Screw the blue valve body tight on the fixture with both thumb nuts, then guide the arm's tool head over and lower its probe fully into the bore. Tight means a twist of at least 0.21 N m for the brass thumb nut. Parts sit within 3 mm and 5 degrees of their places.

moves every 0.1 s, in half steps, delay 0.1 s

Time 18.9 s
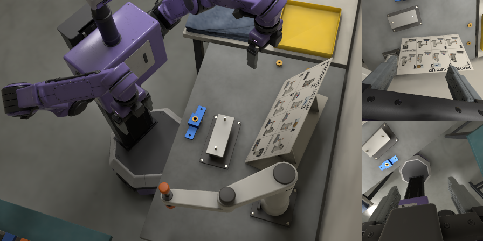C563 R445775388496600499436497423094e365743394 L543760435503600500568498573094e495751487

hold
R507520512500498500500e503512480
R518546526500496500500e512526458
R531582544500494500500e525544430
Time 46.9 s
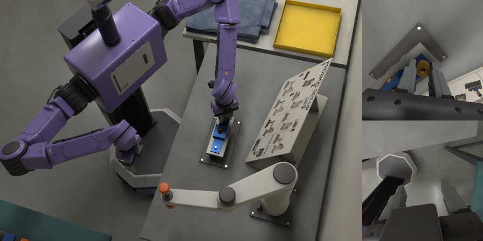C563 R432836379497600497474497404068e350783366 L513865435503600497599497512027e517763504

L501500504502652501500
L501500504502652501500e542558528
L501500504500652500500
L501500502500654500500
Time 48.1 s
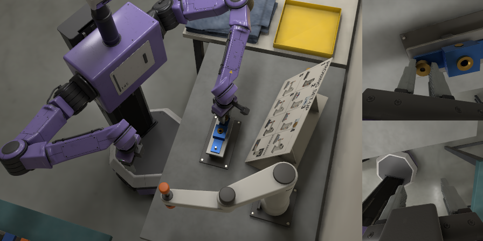C563 R432836380497600497474497404068e350783366 L512865435496600501417497444027e530787514

L502502501500654500500e509542505
L502502501500654500500
L502502501500646500500
L502500501500604500500
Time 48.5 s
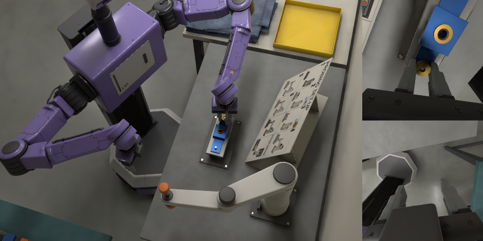C563 R432836380497600497474497404068e350783366 L512865435498600503402497519027e532792515

L502500501500550500515
L500500500500472500511e500498500
L498500499500412500500
L498500499500372500500
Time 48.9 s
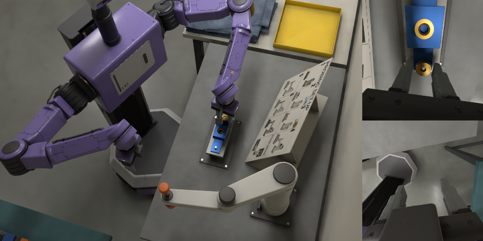C563 R432836380497600497474497404068e350783366 L512865435498600503405497532038e532794515

L498500499500358500500e493468494
L498500501500352500500
L498500501500352500500e491466493
L499498502500352500500
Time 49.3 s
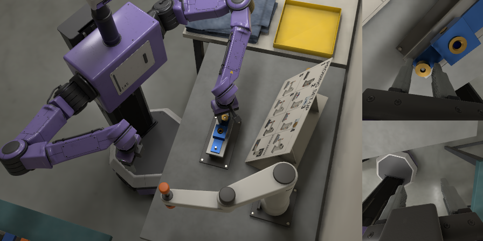C563 R432836380497600497474497404068e350783366 L512865435497600501408497461038e531789514

L500500500500352500500e488462490
L500500500500352500500
L502500501500352500500e485462488
L502498501500354500500
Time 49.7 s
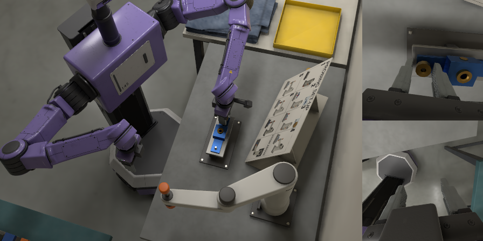C563 R432836380497600497474497404068e350783366 L513865435497600498470497405038e529783513

L502498501500354500500e481460485
L500498500502354501500
L500500500502352501500e477456479
L500500500500352500500
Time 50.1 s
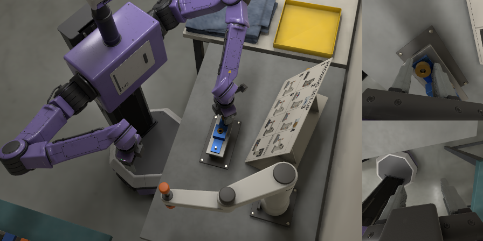C563 R432836380497600497474497404068e350783366 L514865435499600497552498415038e526776511

L500500500500352500500
L502498501500354500500e465450476
L500498500500354500500
L500498500500354500500e458454472
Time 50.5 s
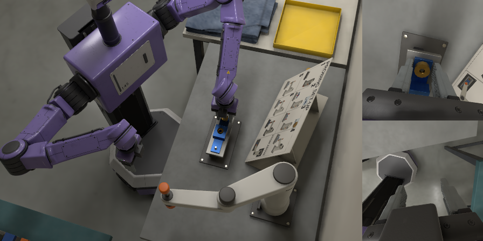C563 R432836380497600497474497404068e350783366 L514865436502600497599498484038e521767507

L498500499500352500500
L498500499500352500500e449454465
L500500500500360500500
L502498501500400500500
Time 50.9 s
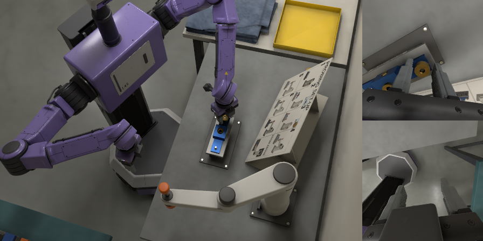C563 R432836380497600497474497404068e350783366 L513865436504600500577498564038e513759501

hold
hold
L500500500
hold
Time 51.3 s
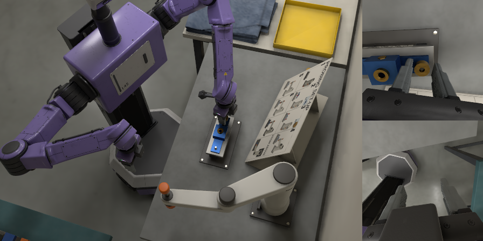C563 R432836380497600497474497404068e350783366 L513865436503600501551498586038e508755498

hold
L498500499500548500475
L498500501500596500500e542532528
L499500502500634500500
L499502502500644500500
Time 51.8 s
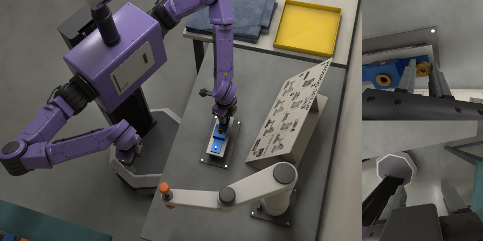C563 R432836379497600497474497404068e350783366 L513865436504600500569498573027e510757499

L499502502500648500500e553554535
L501502502500648500500
L501502502500648500500
L501500502500648500500e538554527
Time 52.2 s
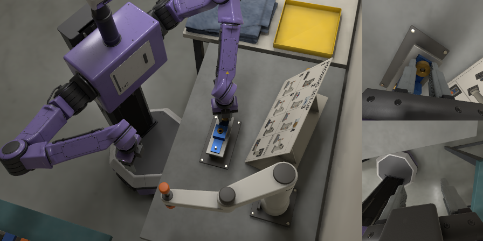C563 R432836380497600497474497404068e350783366 L513865435502600497599498487027e521767507

L501500502500648500500
L501500502500648500500e532554526
L501500502500648500500
L501500502500648500500
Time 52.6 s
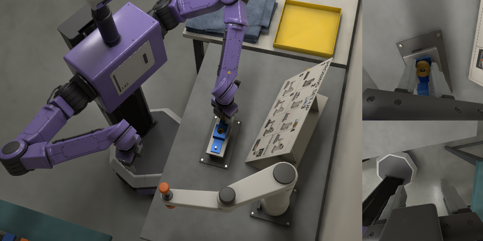C563 R432836380497600497474497404068e350783366 L513865435499600497563498422027e525773510

L501500502500648500500e520546516
L501500502500648500500
L501500502500648500500e517544515
L501502502500648500500
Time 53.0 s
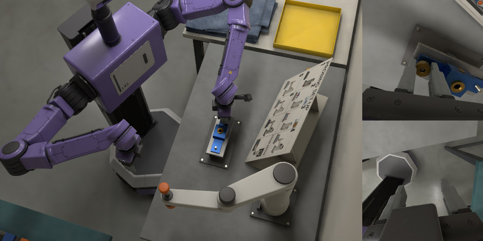C563 R432836380497600497474497404068e350783366 L513865434497600498482498402027e528781512

L501502502500648500500e513544512
L501500502500648500500
L501500502500648500500
L501500502500648500500e509540507
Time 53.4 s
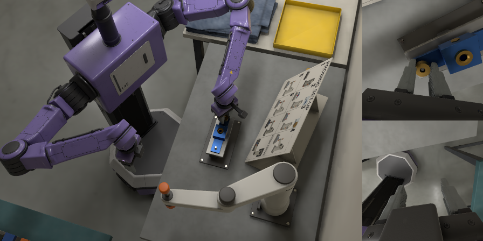C563 R432836380497600497474497404068e350783366 L512865435497600501409498459027e531789514

L501500502500648500500
L501500502500640500500
L501500502500602500500
L501500502500548500514
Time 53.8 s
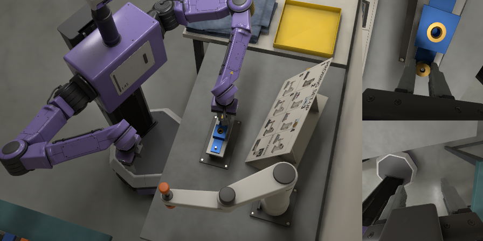C563 R432836380497600497474497404068e350783366 L512865435499600503405498532027e532794515

L502500501500472500510e500498500
L500500500500410500500
L499500498500372500500
L498500499500356500500e493466494
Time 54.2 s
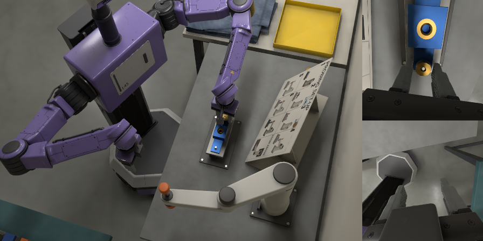C563 R432836380497600497474497404068e350783366 L512865436499600503406498534037e532794515

L498498499500354500500
L498498499500352500500e491466493
L500498500500352500500
L500500500500352500500e489464489
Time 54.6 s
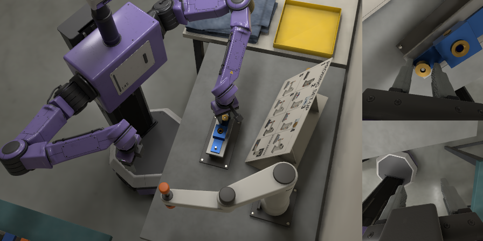C563 R432836380497600497474497404068e350783366 L512865435497600501412498453037e531788514

L500500500500354500500
L500500500500354500500e486462490
L499500502500354500500
L501500502500352500500e482458489
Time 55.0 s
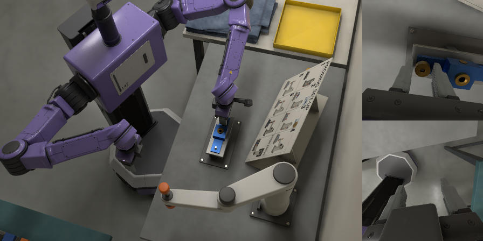C563 R432836380497600497474497404068e350783366 L513865434497600498488497401037e528780512

L499498502500352500500
L502498501502352501500e478456482
L500500500502354501500
L502500501500354500500
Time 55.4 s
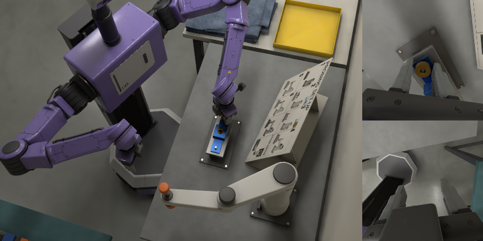C563 R432836380497600497474497404068e350783366 L513865435499600496560498420037e525774510

L499500502500352500500e467450478
L499498502500352500500
L499500502500352500500e460452472
L500500500500354500500
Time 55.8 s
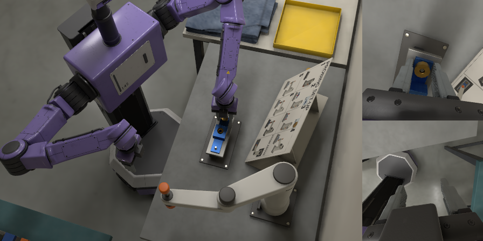C563 R432836380497600497474497404068e350783366 L513865436502600497600498493037e520766506

L500500500500354500500
L500498500500362500500e449458465
L500498500500400500500
L502498501500446500500
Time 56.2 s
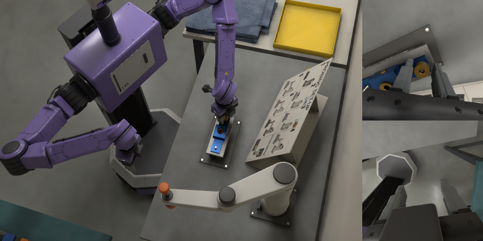C563 R432836380497600497474497404068e350783366 L513865437504600500565498576037e510756499

L502500501
hold
hold
hold
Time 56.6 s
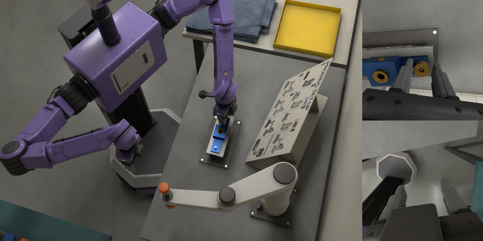C563 R432836380497600497474497404068e350783366 L513865437503600500553498585037e509756499

L498500499500548500475
L498498499500596500500
L501500502500632500500e552544537
L501500502500644500500
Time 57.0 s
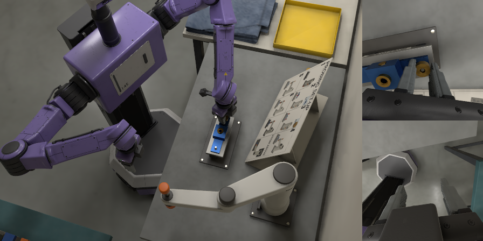C563 R432836379497600497474497404068e350783366 L513865436503600500570498572027e511757500

L501500502500646500500
L501500502500648500500e547554534
L501500502500648500500
L502500501500648500500e539556525
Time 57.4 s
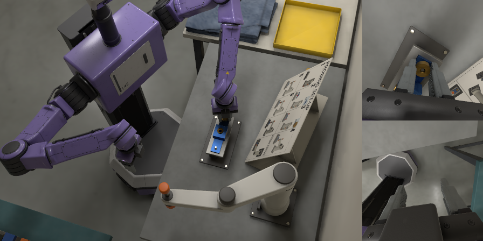C563 R432836380497600497474497404068e350783366 L513865436502600497600498495027e519765506

L500500500500648500500
L499500502500646500500e530552521
L499500502500646500500
L501500502500646500500e524550519
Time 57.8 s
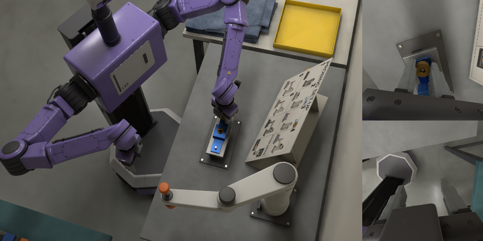C563 R432836380497600497474497404068e350783366 L513865435499600497562498421027e525774510

L501500502500648500500
L499500502500648500500
L499500502500648500500e515542512
L501500502500646500500
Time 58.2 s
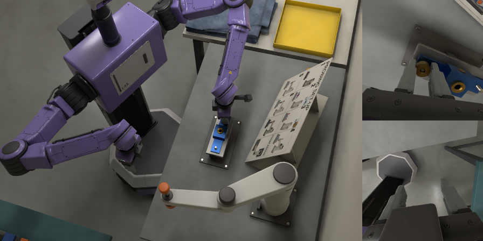C563 R432836380497600497474497404068e350783366 L513865434497600498481498402027e529782512

L501500502500646500500e513544512
L501500502500648500500
L501500502500648500500
L501500502500648500500e507534506
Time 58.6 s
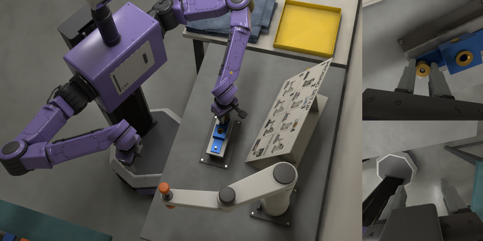C563 R432836379497600497474497404068e350783366 L512865434497600501413498450027e531789514

L501500502500646500500
L501500502500640500500e506534508
L501500502500600500500
L501500502500548500514
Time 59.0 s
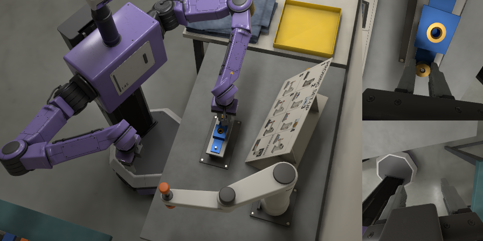C563 R432836379497600497474497404068e350783366 L512865435499600503405498532027e532794515

L501500502500472500510
L499500502500412500500e497480497
L498500499500374500500
L498500499500360500500e494472492
